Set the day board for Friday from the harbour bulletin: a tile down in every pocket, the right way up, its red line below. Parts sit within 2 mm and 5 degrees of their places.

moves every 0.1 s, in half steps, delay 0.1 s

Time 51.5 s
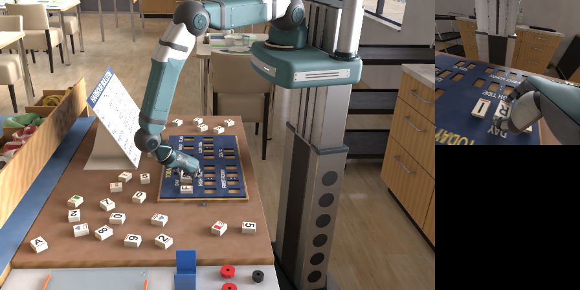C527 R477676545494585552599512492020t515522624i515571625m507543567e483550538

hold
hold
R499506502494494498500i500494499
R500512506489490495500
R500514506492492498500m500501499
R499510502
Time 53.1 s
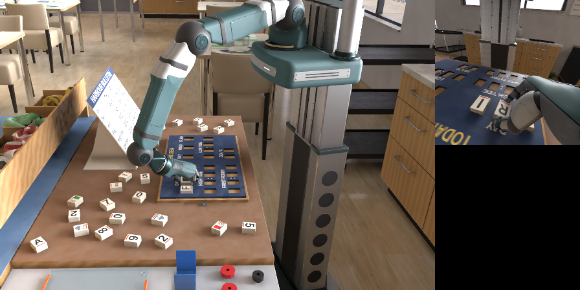C527 R476680544504583556600498496021t517522624i515571625m507544566e484564538

R499506502t498504500i500495500
Rt499502500i500499500
R497504503t500499500i500502500
R497500503t500497500i500504500
R498486501t500495500i500506500
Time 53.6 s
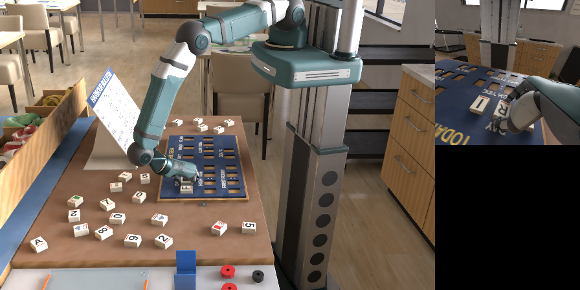C527 R476680544504583556600498496022t518521624i516572625m507544566e483563539

R496470501501504502500t499492500i500509500m500499504
R482454499507516521500t498495500i500506500m500499505
R466448495510534538500m500500506
R452454493512548551500
R444468492513560558500t499500500m499500503
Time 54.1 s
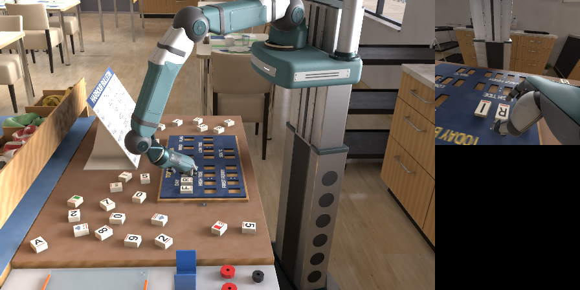C527 R471671544498580560596517480033t516514624i516580625m507544572e482548540

R440480493510568559500
R438488493506572558500
R435492494503574555500
R435492494500574552500
R435494496495576548500
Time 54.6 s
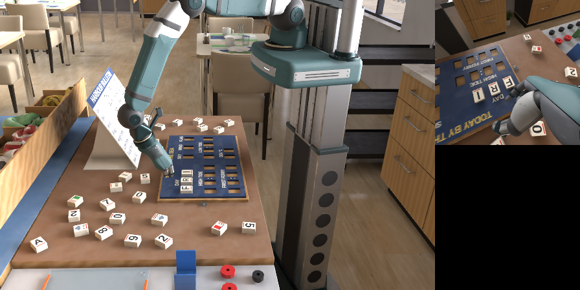C527 R457666542499574568554558439033t515514624i516580625m506543574e480537545

R437494497491578545500
R438496499487578544500
R438498499482578543500
R438500499478578540500
R439504501473578538500
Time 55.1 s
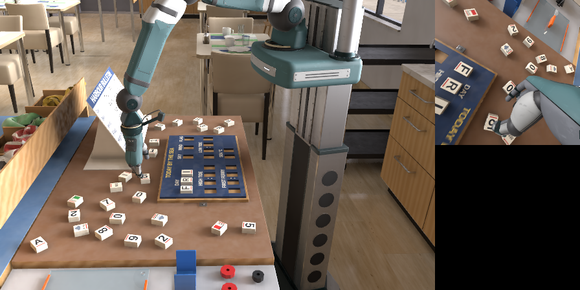C527 R441665541513581557477558422033t515514624i516580625m506543574e478530553

R441508502469576537500
R443510504465576536500
R445518505459574534500
R446526506455570533500
R459536505463552527500
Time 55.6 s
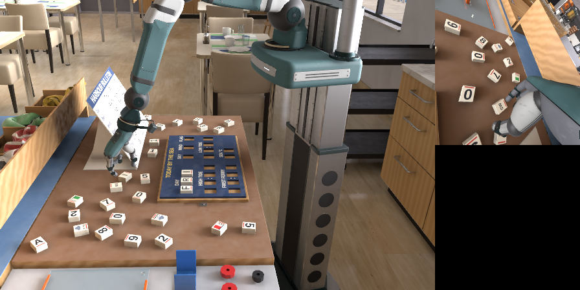C527 R424669540511598515412516455033t515514624i516580625m506543574e475532560

R474540505474534520500
R489530503485518510500
hold
R500502500
hold
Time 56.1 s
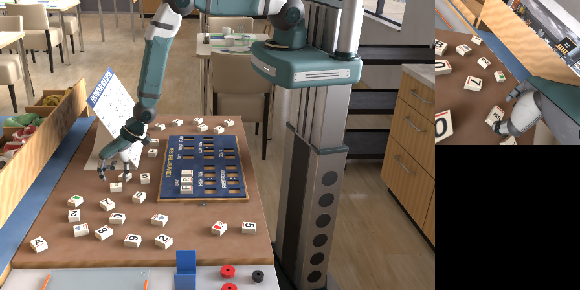C527 R418675540501600497403500475033t515514624i516580625m506543574e473540561

hold
R501520504500502500500
R500538506498504499500
R501542504
R498532501
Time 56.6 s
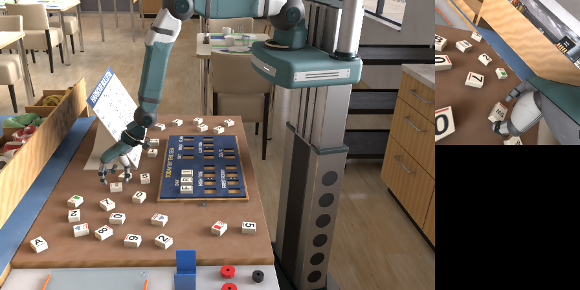C527 R418681541501600496403500476033t515514624i516580625m506543574e472545561

R500518500
hold
hold
hold
Rt500512500i500488500
hold
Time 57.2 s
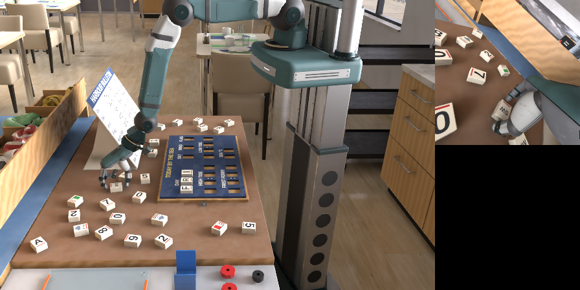C527 R418683541501600496403500476029t515516624i515578626m506543574e472547561

Rt500511500i500488500
Rt500501499i500498499
Rt500502499i500496499m500500497
hold
R500500500508490502500t500506499i500494499m501500497
R501500498521470506500m501500497
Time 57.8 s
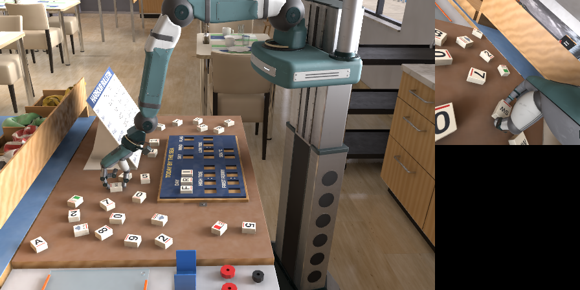C527 R418683541500600498403500474021t515521624i515571625m506543571e472547561

R502500494532450513500
R505502491540438522500
R509502492539438525500m500500498
R507504496534446526500
R505494497523464521500
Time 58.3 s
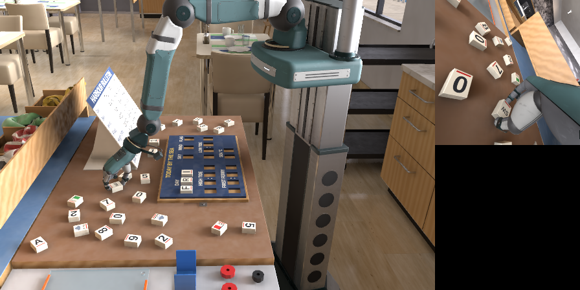C527 R418683540476594525427500431020t515522624i515571625m507544568e473548558

R502480499511482512500
R506462508497506495500
R513448527483532481500
R522446548474552468500
R527458560469566462500
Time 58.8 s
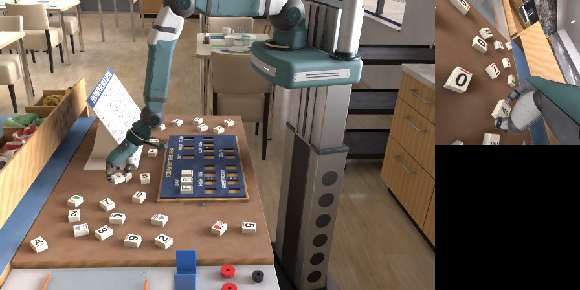C527 R422674545486597522419502441020t515522624i515571625m507544567e473537561

R531470565468576460500
R535478568468582460500
R537484569472584461500
R537490569475584464500
R537492569477584464500
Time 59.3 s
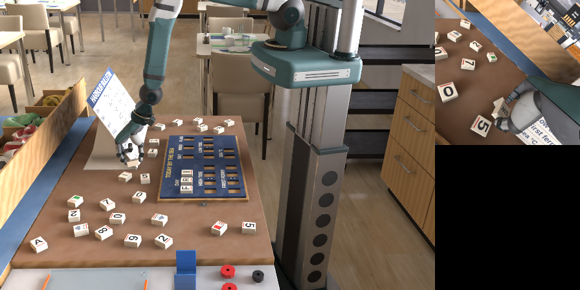C527 R432668559522597493403522498020t515522624i515571625m507544567e473528570

R539494567480586467500
R541496568482588468500
R543498568486588469500
R545498567488588468500
R547498563492588469500
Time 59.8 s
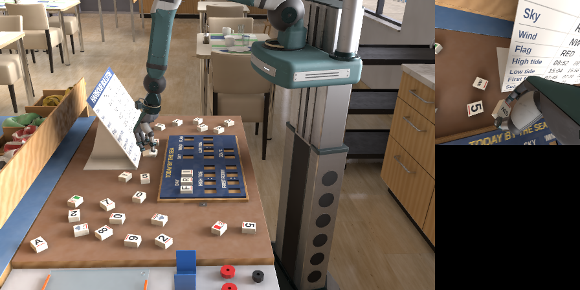C527 R444667575526584452444553563020t515522624i515571625m507544567e473523585

R548500559494590469500
R548502559498590470500
R546504559500588469500
R546504557504588470500
R547506555507588469500
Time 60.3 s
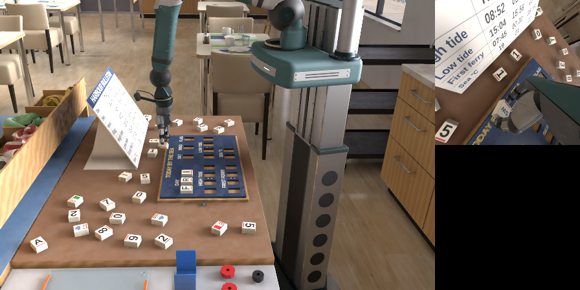C527 R455667590502579439520559578020t515522624i515571625m507544567e474522596

R547508553509588467500
R545510552514588466500
R544510550517586463500
R543514547519584462500
R543520547524582461500
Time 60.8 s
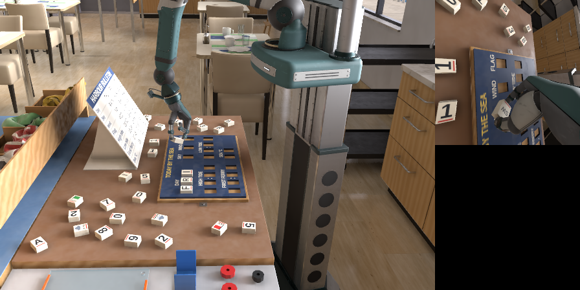C527 R466669604485587454580538546020t515522624i515571625m507544567e475525605

R534528541522572467500
R525536530518552474500
R514532516511532482500
hold
R501504498
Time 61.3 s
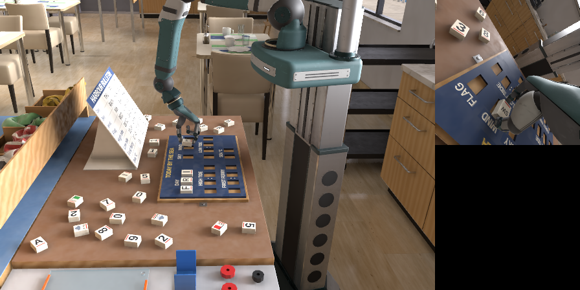C527 R473677613489596474599512504020t515522624i515571625m507544567e474537613

R501500498
hold
R500500500500500500500
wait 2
R503504497t499506499i501494499
R505508495499500498500
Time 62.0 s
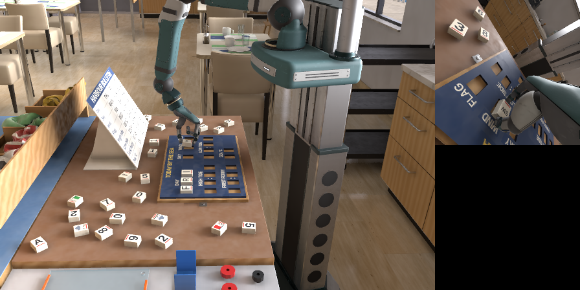C527 R473677613489596475599512504020t515522624i515571625m507544567e474537613

R505510495m500501499
R504510499
R505506505498500501500
R507504510496500499500
R504506509494500490500
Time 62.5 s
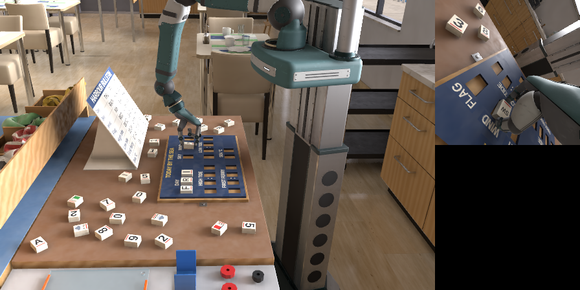C527 R475679614491596473599511504021t514522624i515571625m507545566e474540614

R496510505492498483500
R494508500492498483500
R494506498496498486500t503507499
R496506499
R498504499
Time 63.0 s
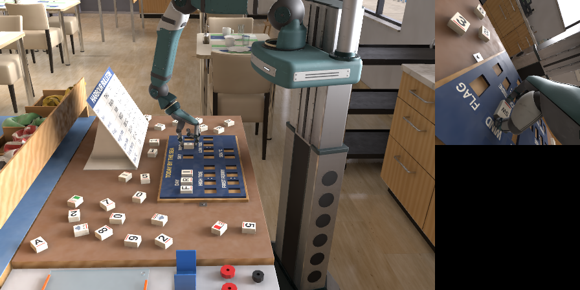C527 R474680614502595468600499505021t514522624i515570625m507544566e474546615

hold
R500504500500500500500
Rt501505500i501495500
Rt500502500i500498500
R500502500t500499500i500501500
Rt500497500i500504500
Rt500495500i500506500
Rt501492500i500509500m500499503
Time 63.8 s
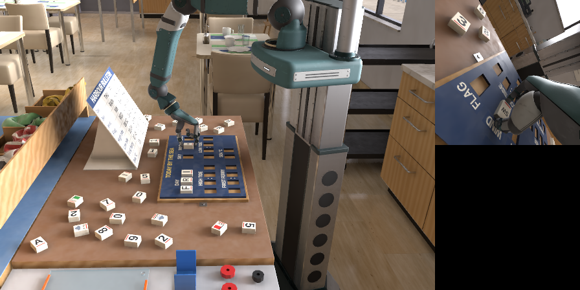C527 R474680614502595468600499505023t514520624i515572625m507544566e474547615

Rt501491500i500510500m500499505
Rt502492500i501508500m499500506
hold
Rt502496500m500500503
Rt502500500i500502500
